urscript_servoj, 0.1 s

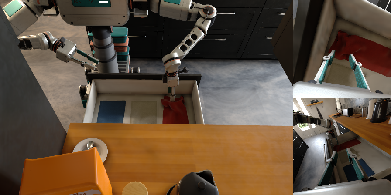R joints 61 46 -70 134 -129 39 3, 431 31 1035, 23 90 -36, 97 -26 -2, 36. L joints 77 74 -96 115 101 -92 -10, 434 459 801, -1 9 -100, 99 16 1, 55. Torso joints 286. Camera 1275 317 1791, -63 -1 -77, -1 100 0
servoj([1.0666, 0.8000, -1.2280, 2.3353, -2.2537, 0.6871, 0.0544]) # right
rq_move(191) # right
servoj([1.3420, 1.2937, -1.6790, 2.0045, 1.7693, -1.6095, -0.1684]) # left
rq_move(158) # left
set_torso([0.286])

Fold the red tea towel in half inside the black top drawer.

servoj([1.0669, 0.7998, -1.2278, 2.3353, -2.2540, 0.6884, 0.0556]) # right
servoj([1.3401, 1.2975, -1.6826, 2.0155, 1.7689, -1.6174, -0.1471]) # left
